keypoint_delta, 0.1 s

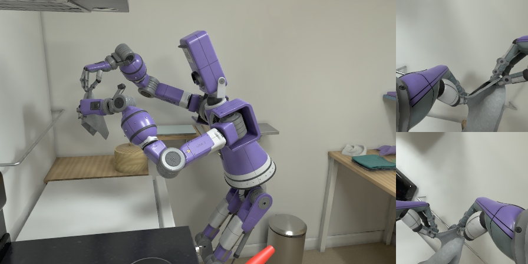R -462 237 1376, -33 93 -17, -83 -37 -41, 0, tips 14 39 124, 20 51 126, 9 51 127, -12 46 119. L -460 317 1320, -49 45 75, 87 20 45, 0, tips 14 -39 125, 19 -51 125, 5 -50 126, -12 -47 122. Base. Camera 724, 1 29 96, 100 -2 0

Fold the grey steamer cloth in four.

R500500500t505532484i499480490m496488493r500500500 L484500493527500511524501516t503475490i500515494m500506497r500499500 B500500500
